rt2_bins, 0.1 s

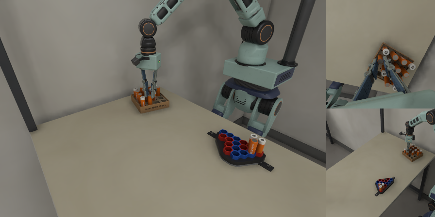R 528 -191 89, 0 0 -100, 52 -85 0, 20. Base. Camera 978 472 462, -54 -68 -50, -78 62 0

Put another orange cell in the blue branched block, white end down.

0 128 128 136 128 128 128 235 128 128 128
